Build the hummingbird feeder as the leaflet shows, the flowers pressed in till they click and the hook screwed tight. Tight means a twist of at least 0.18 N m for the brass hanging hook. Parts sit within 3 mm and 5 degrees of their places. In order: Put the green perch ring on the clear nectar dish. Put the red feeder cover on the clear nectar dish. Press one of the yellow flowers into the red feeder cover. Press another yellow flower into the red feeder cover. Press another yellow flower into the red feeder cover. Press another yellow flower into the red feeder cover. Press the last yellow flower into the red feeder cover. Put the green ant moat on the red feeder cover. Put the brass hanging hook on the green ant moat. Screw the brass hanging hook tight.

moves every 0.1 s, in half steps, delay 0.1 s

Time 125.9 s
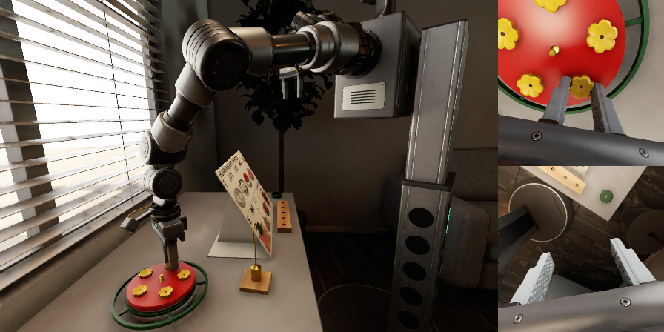C511 R548482516500600500439500579070e596397555 L448590383500600500441500581027e486471370

L502504502
L500502500
hold
hold
hold
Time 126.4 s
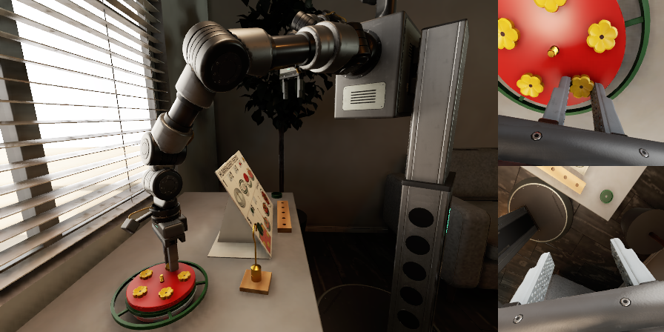C511 R548482516500600500439500579070e596397555 L448591383500600500441500581027e485472370

L502500500500500500515
hold
hold
hold
L500486500
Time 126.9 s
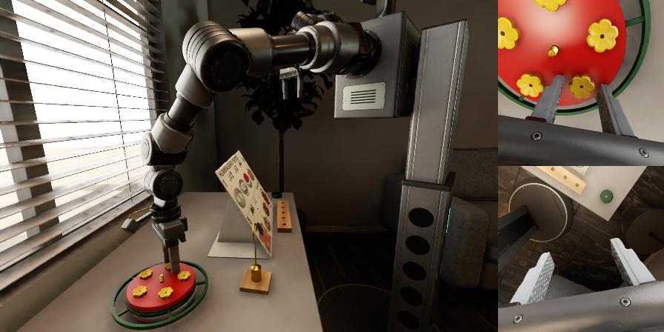C511 R548482516500600500439500579070e596397555 L448591383500600500441500581042e485472370

L500460502
L502436519
L506428546
L509428572
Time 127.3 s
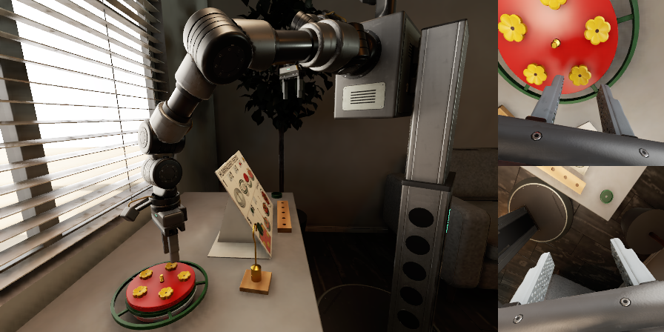C511 R548482516500600500439500579070e596397555 L449582385500600500441500581042e487468367

L510430586
L511430592
L511428592
L513428593
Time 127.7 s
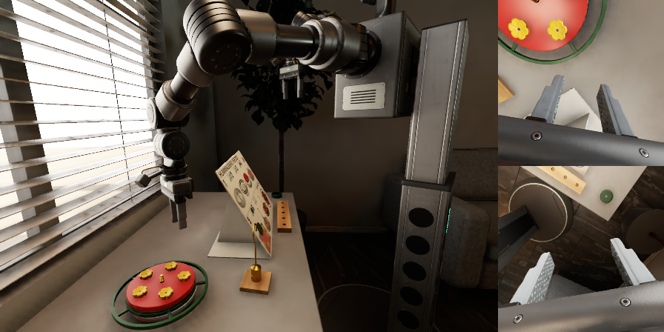C511 R548482516500600500439500579070e596397555 L451567403500600500441500581042e486463367

L514426595
L514426597
L513428599
L512430597
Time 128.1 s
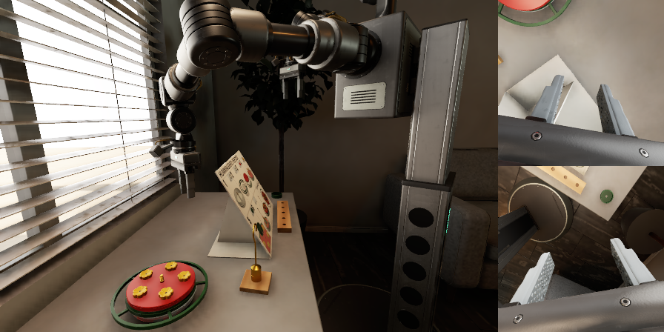C511 R548482516500600500439500579070e596397555 L453554420500600500441500581042e483461372

L512430597e471468565
L512430597e471452569
L515432600e473436576
L521436601e478430583
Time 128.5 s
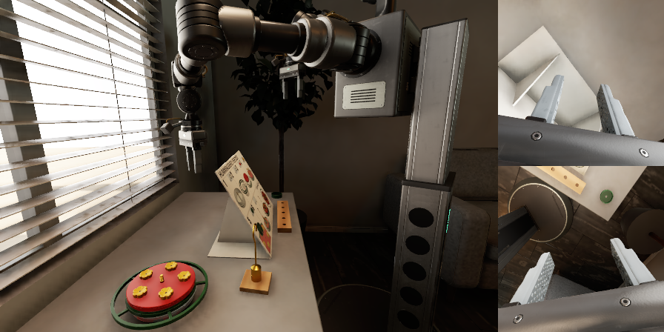C511 R548482516500600500439500579070e596397555 L455540439500600500441500581042e478455384

L525440602e484434584
L530448605e487448589
L535460610e491452598
L539470611e496454603
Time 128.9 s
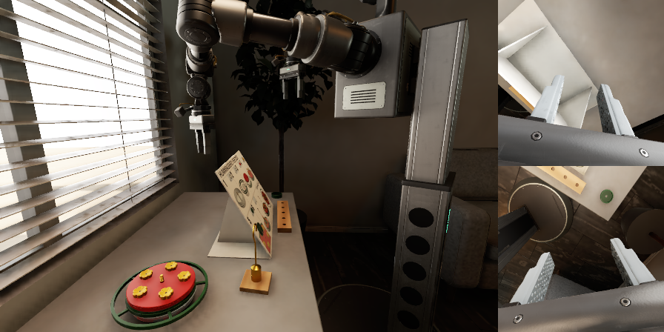C511 R548482516500600500439500579070e596397555 L460529459500600500441500581042e474442401

L543478612e500464602
L550486609e504480603
L552492608
L555496606
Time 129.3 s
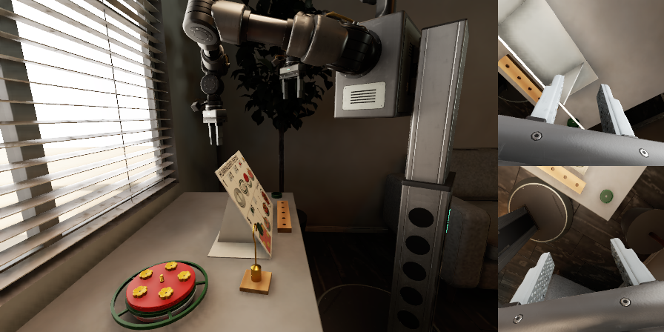C511 R548482516500600500439500579070e596397555 L469525481500600500441500581042e474435421

L557500605
L559502605
L557498607e530496605
L554498608
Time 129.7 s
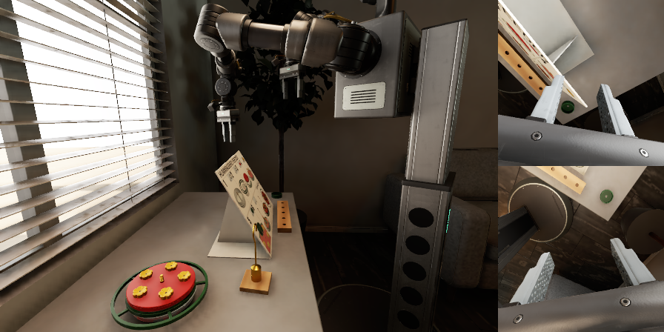C511 R548482516500600500439500579070e596397555 L481525504500600500441501581042e478435447

L552500608
L555506604
L558512601
L562524593
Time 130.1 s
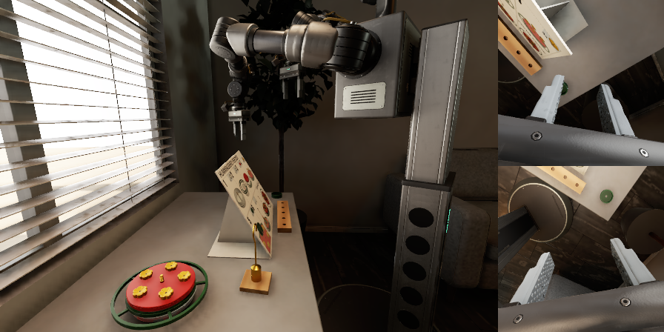C511 R548482516500600500439500579070e596397555 L492526525500600499441501581042e487437468

L565536586
L568554572e553536577
L567572558
L561588540
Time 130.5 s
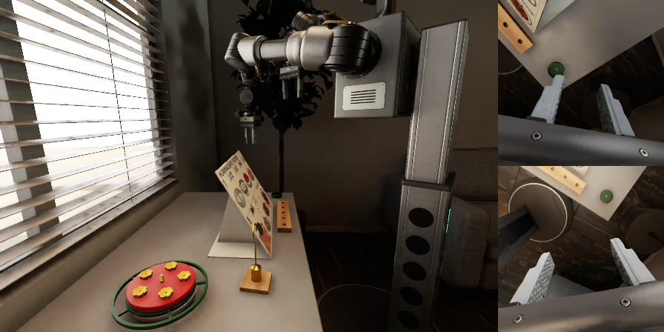C511 R548482516500600500439500579070e596397555 L505536540500600499441501581042e497444484

L556600523
L553606510
L549606498
L548606494
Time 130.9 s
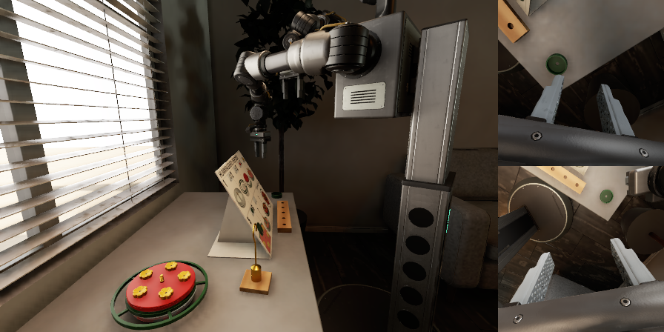C511 R548482516500600500439500579070e596397555 L516556543500600499441501581042e503459490

L547604492
L549606492
L548604494
L544592495
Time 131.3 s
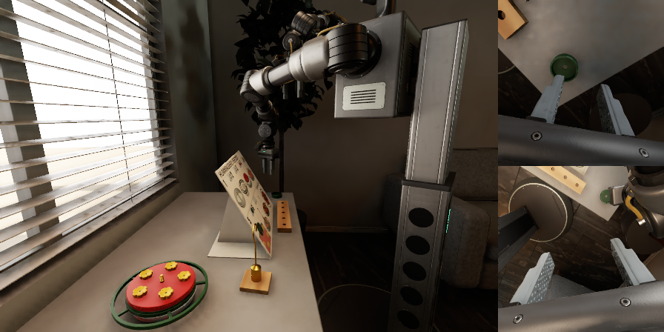C511 R548482516500600500439500579070e596397555 L524575542500600500441501581042e506471492

L534574493
L522548494
L509524496
hold
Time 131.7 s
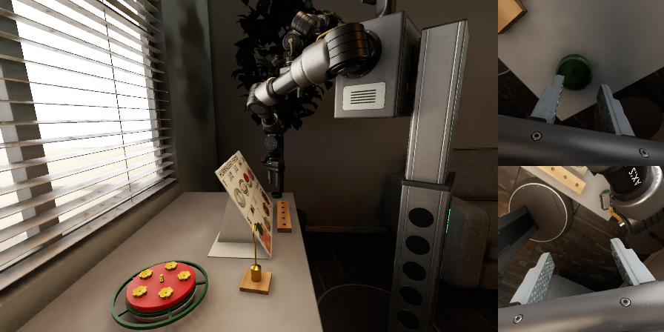C511 R548482516500600500439500579070e596397555 L530588541500600500441500581042e512483494

hold
hold
L500498500500500500530
hold
hold
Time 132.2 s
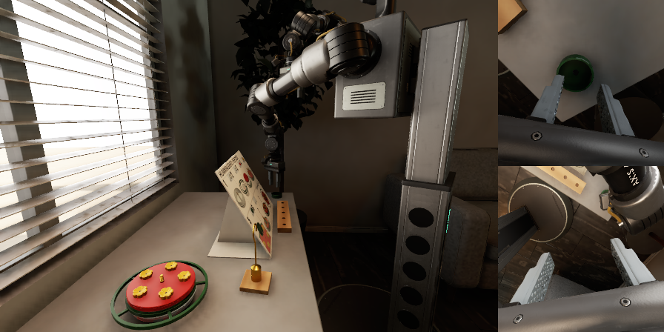C511 R548482516500600500439500579070e596397555 L530588541500600500441500581042e512484494

hold
hold
hold
L502502500
L509516498
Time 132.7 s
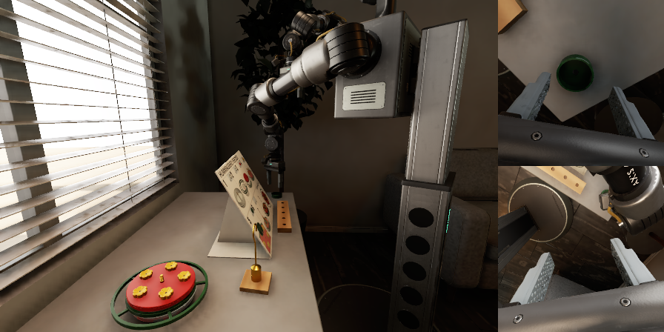C511 R548482516500600500439500579070e596397555 L530588541500600500441500581072e512483494

L515532495
L513544495
L507546497
L502540500
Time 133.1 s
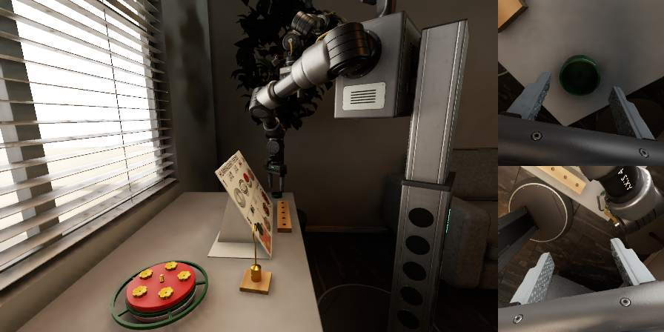C511 R548482516500600500439500579070e596397555 L532593540500600500441500581072e515487494

L500530500
L500516500
hold
hold
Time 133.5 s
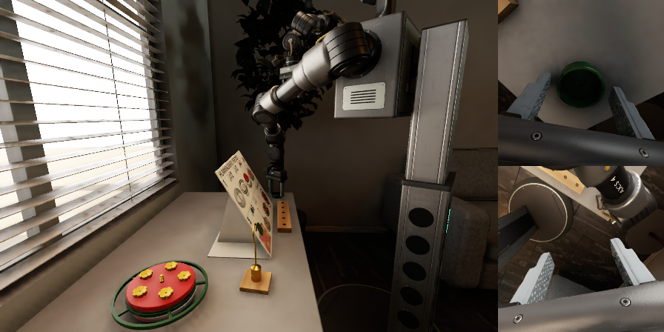C511 R548482516500600500439500579070e596397555 L532600540500600500441501581072e518492494

hold
L500500500502500500460
L500500500500500500460
L500500500500500500460
L502500498500500500460
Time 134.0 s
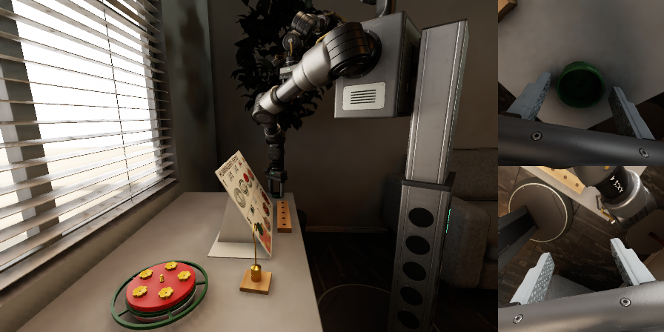C511 R548482516500600500439500579070e596397555 L532600540500600500441500581062e518492494

L500500498500500500460
L500500500500500500490
L500500500500500500490
L500500500500500500490
L500484500
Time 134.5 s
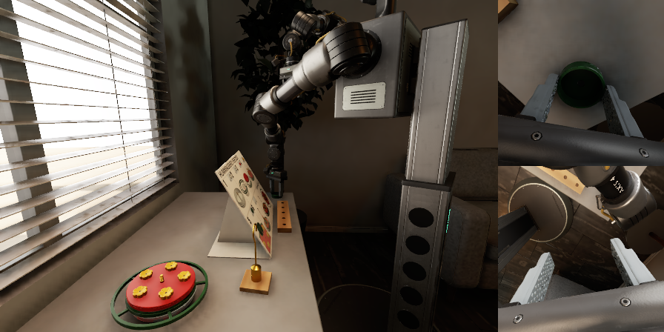C511 R548482516500600500439500579070e596397555 L532600540500600500441500581055e518492494

L500454500
L496420501
L488398497
L479388495
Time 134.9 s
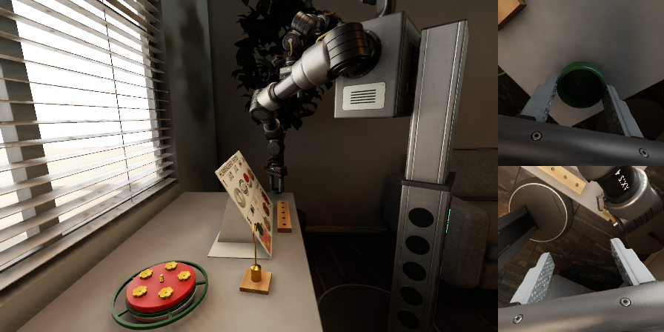C511 R548482516500600500439500579070e596397555 L532592540500600500441500581055e514487493

L468388495
L456390495
L444392492e457414474
L437392488
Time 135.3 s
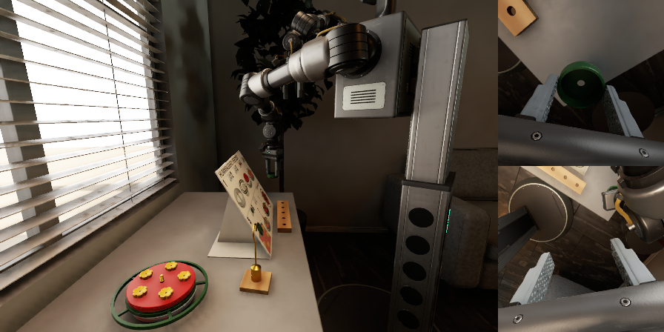C511 R548482516500600500439500579070e596397555 L526570539500600501441500581055e504472490

L435388488
L436392484
L433396479e470408461
L433408469e471412455
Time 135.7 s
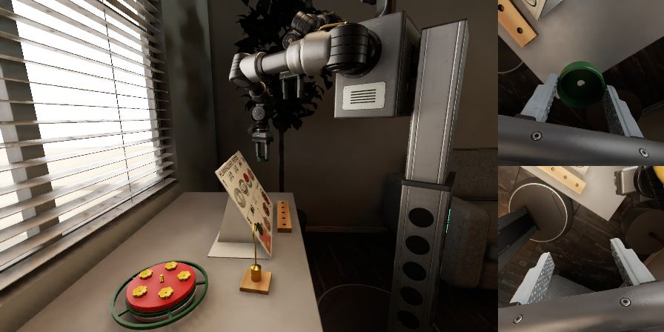C511 R548482516500600500439500579070e596397555 L512546536500600500441500581055e494451482

L432416456e467424444
L431426442
L428438427
L429456413
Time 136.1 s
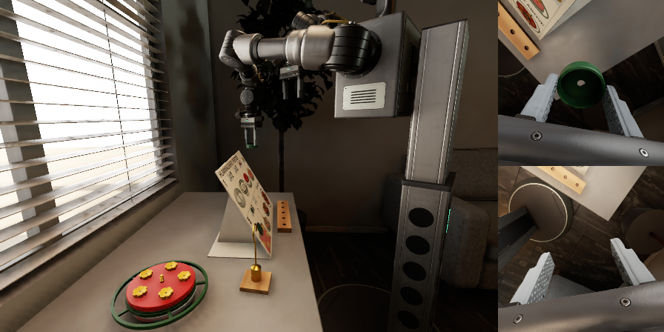C511 R548482516500600500439500579070e596397555 L501531529500600500441500581055e489440473

L434472400
L438486392
L438494388e462488391
L438500388
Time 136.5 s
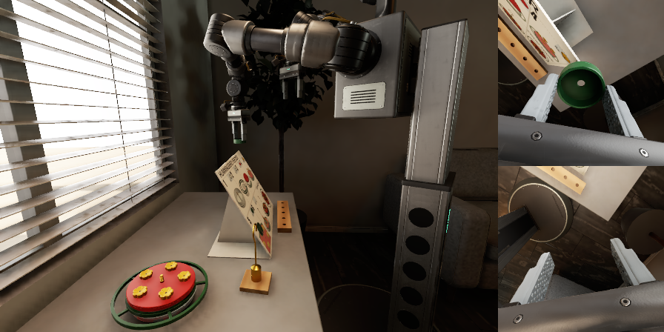C511 R548482516500600500439500579070e596397555 L486525508500600500441500581055e478436447

L440498389
L444498392
L445498394
L446502392
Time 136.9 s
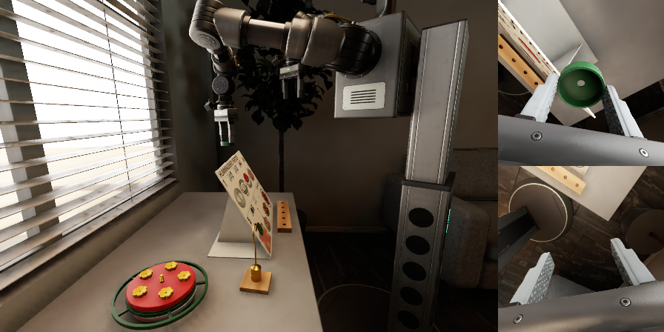C511 R548482516500600500439500579070e596397555 L476524489500600500441500581055e474435431

L450506391e498506397
L452510389e504508398
L452518389e508516399
L457528388e511526404
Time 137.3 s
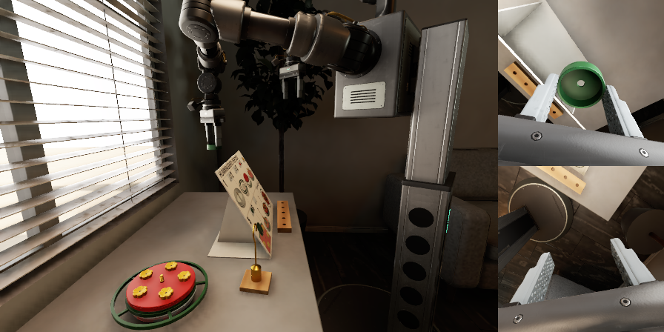C511 R548482516500600500439500579070e596397555 L465525467500600500441500581055e474437410

L461536387
L467544386
L473550388
L478554393
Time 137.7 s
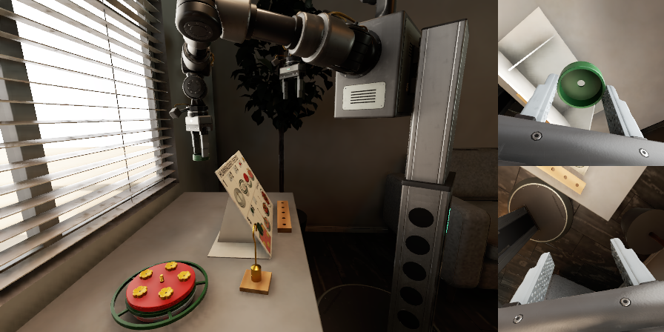C511 R548482516500600500439500579070e596397555 L457532445501600500441500581055e476443391

L483560398
L485564400
L485570400
L483570400
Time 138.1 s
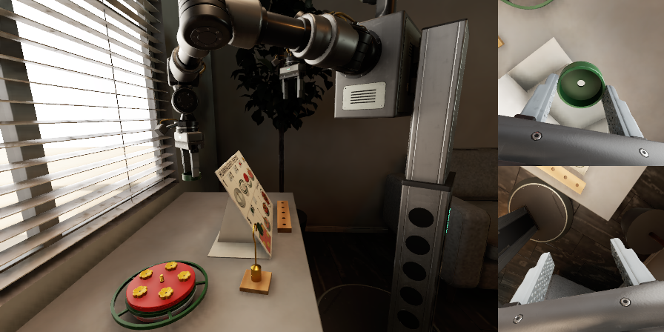C511 R548482516500600500439500579070e596397555 L453546422501600500441500581055e483454373

Re500500500 L489570401e532542446
L491568402e533538452
L493568400e531530460
L490566404
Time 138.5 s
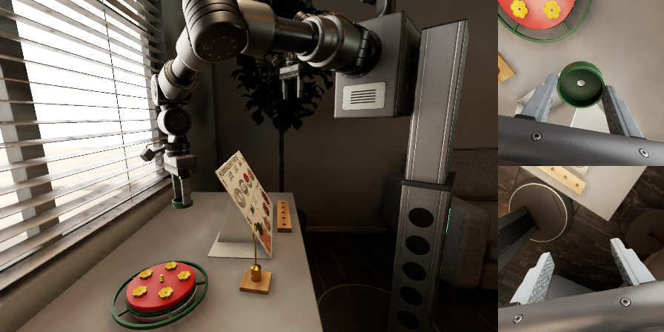C511 R548482516500600500439500579070e596397555 L451560402501600500441500581055e488461364

L488568403
L486568403
L486568405
L490558414
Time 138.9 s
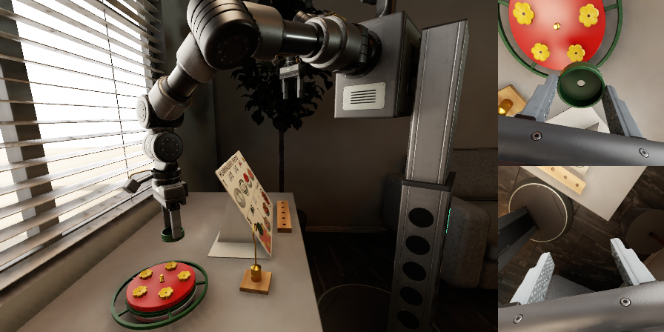C511 R548482516500600500439500579070e596397555 L449572385501600500441500581055e490463362

L493546431
L496528452e502518500
L499512477500500502500
hold
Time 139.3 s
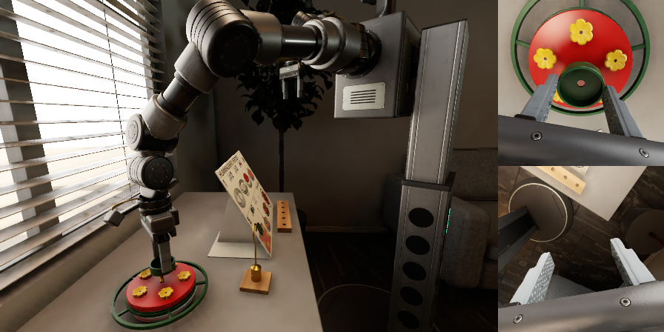C511 R548482516500600500439500579070e596397555 L447582371501600500441500581055e490467363

hold
hold
L498510502
L496520501
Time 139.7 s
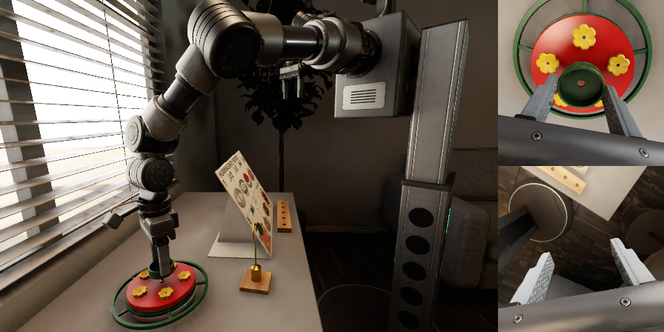C511 R548482516500600500439500579070e596397555 L447582370500600500441500581055e490467362

L496526501
L498524502
L500522502
L500520502
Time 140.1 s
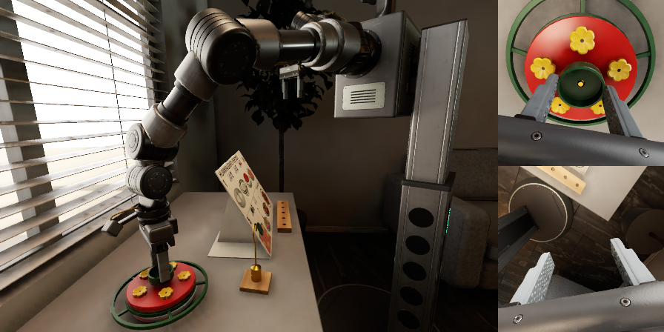C511 R548482516500600500439500579070e596397555 L446587370500600500441500581055e488470366

L500514500
L500506502
L500504502
hold
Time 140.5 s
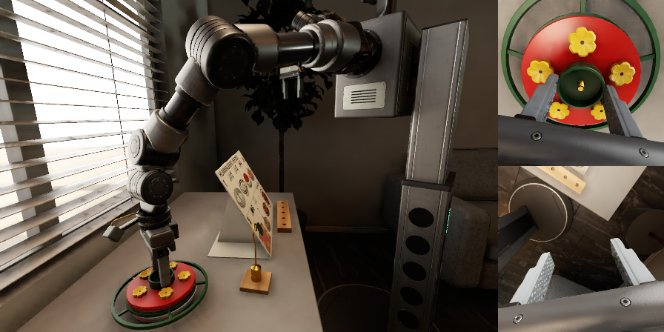C511 R548482516500600500439500579070e596397555 L447589370500600500441500581055e488471366

hold
L500504502500500500514
L500504502500500500509
hold
hold
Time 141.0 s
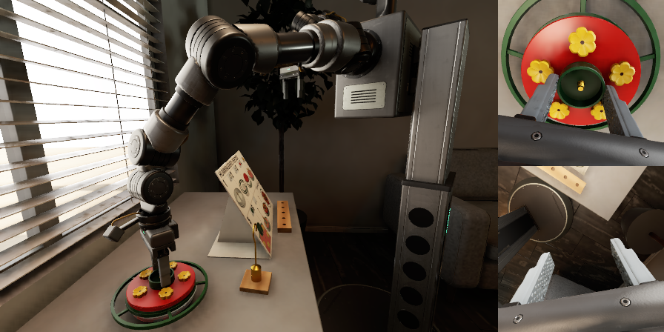C511 R548482516500600500439500579070e596397555 L447589370500600500441500581062e488471367

hold
hold
L502486500
L504464501
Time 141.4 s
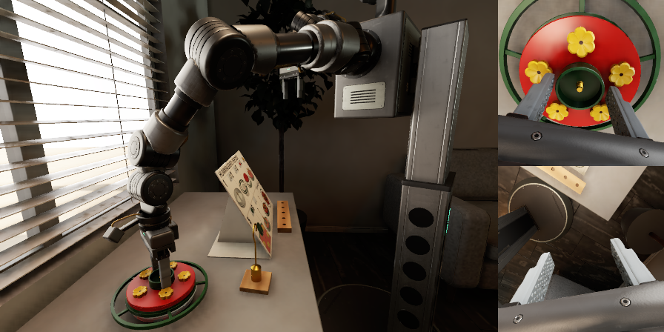C511 R548482516500600500439500579070e596397555 L446589370500600500441500581064e488471367

L514444503500496500500
L530434504500490500500
L549426509500484500500
L563418512500480500500
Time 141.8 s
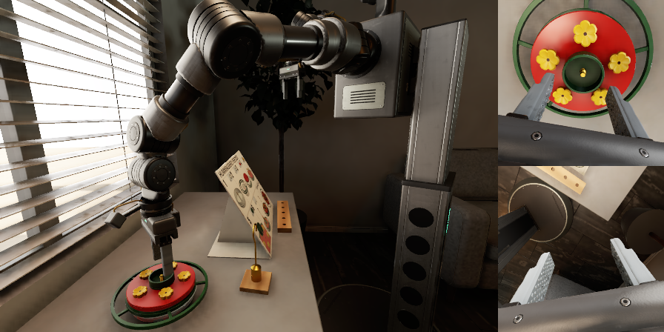C511 R548482516500600500439500579070e596397555 L450578371500600500438500578064e495464356

L575414514500476498500
L581414514500474498500
L587426515500472498500e574488442
L594442518500468498500e571494448
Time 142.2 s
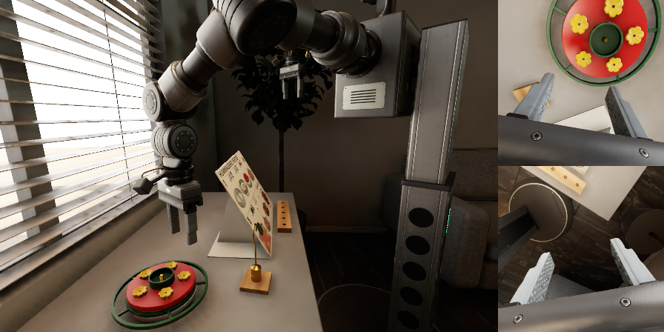C511 R548482516500600500439500579070e596397555 L463564373500600500427500569064e505460346

L604464521500466498500
L610482520500464498500
L610498520500464498500
L604506519500464498500e544498477
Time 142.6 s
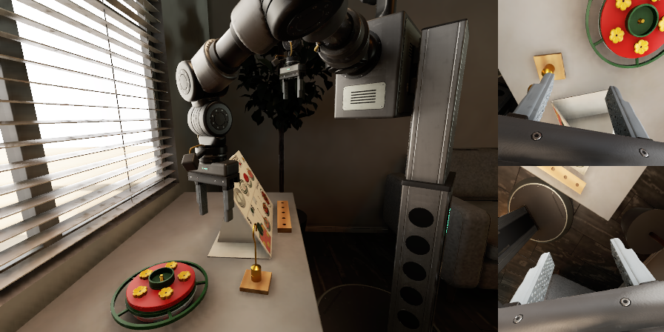C511 R548482516500600500439500579070e596397555 L482555377499600500414500551064e518459337

L587516515500470498500e530504484
L563528512500478498500
L539528509500488498500
L518518504
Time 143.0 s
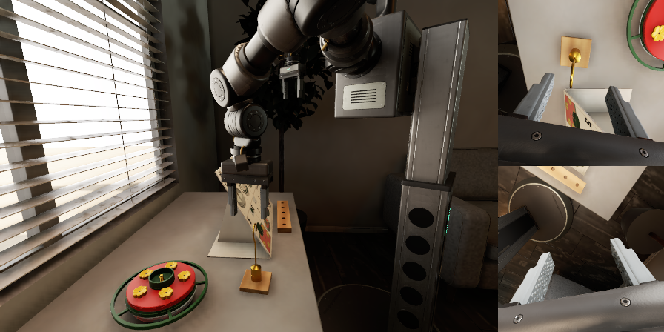C511 R548482516500600500439500579070e596397555 L499558380500600500405500532064e524459334

hold
hold
hold
L500512498502492500466
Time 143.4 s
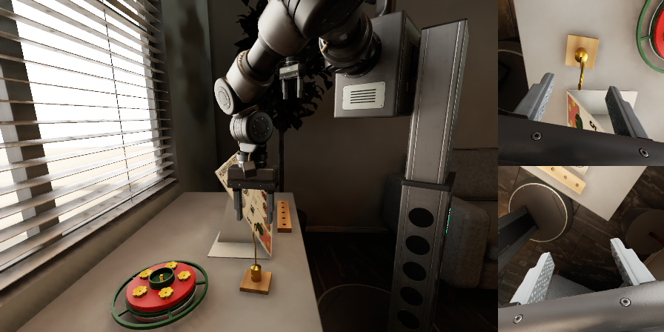C511 R548482516500600500439500579070e596397555 L501560380500600500405500530064e524459334

L498526498502486500500
L498538498500488500500
L500544500500492500500
L502552500
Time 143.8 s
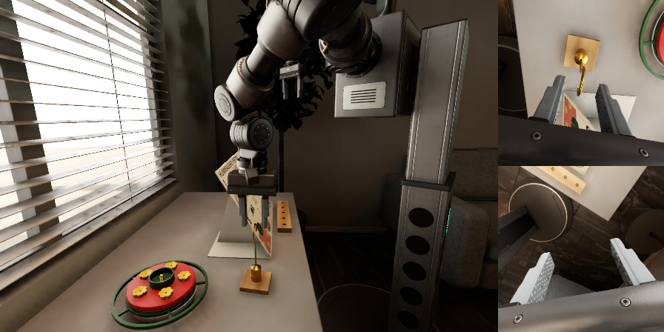C511 R548482516500600500439500579070e596397555 L501566380500600500403500524030e521460335

L502558500e458502522
L502552500e453498529
L502540500e457496527
L500522500
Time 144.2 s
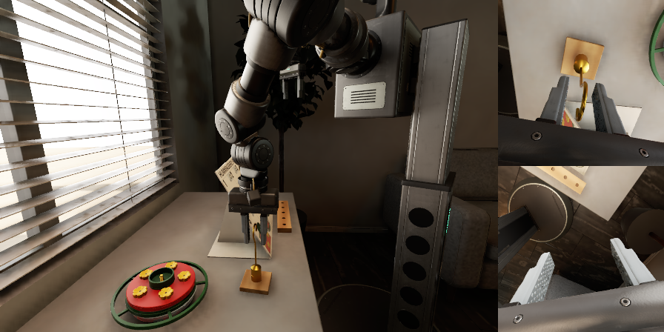C511 R548482516500600500439500579070e596397555 L501576380500600500403500522030e515461339

L502508500
hold
hold
hold
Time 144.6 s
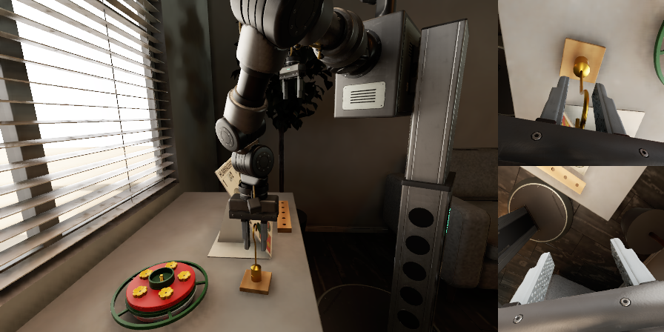C511 R548482516500600500439500579070e596397555 L501579380500600500403500522030e511460341

L500500500500500500470
hold
hold
hold
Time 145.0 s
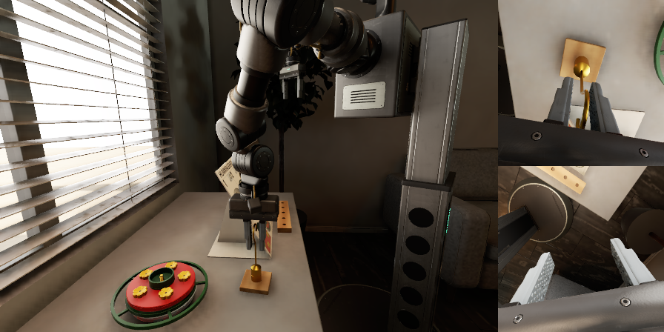C511 R548482516500600500439500579070e596397555 L501579380500600501403500522013e512460341

hold
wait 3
L500484500
L500458498e520480484
L491438496500498500500
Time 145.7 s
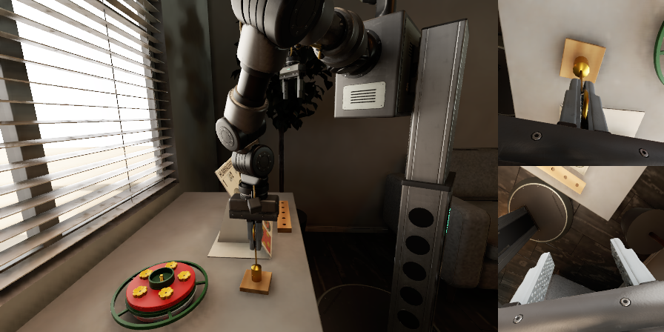C511 R548482516500600500439500579070e596397555 L501577380500600501403500522004e514459340

L477430493500494500500
L449442491500486502500
L421464487498478502500
L397486486498474500500
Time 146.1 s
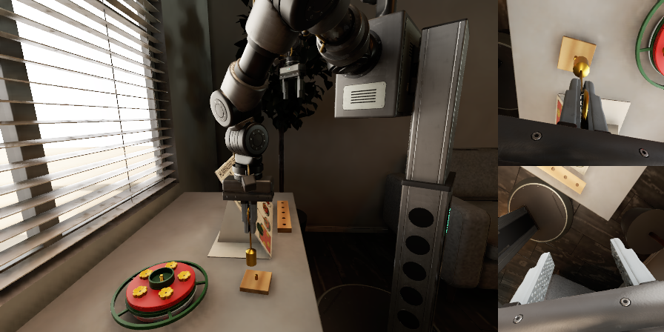C511 R548482516500600500439500579070e596397555 L497565379500600501402500518004e518455337

L387496484500470500500
L383500483500470500500
L381500482500468502500
L381498482500468502500
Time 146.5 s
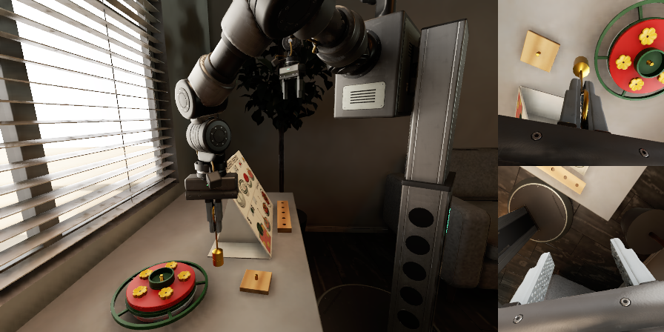C511 R548482516500600500439500579070e596397555 L476564375501600500400501499004e511457342

L388496480500470502500
L402496481498474502500
L419498484498478502500
L445498490500486502500
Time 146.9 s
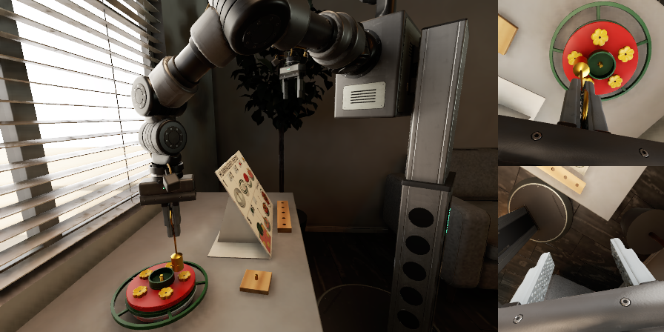C511 R548482516500600500439500579070e596397555 L454564371500600501402500478004e500460350

L475496494
L494496499
hold
hold
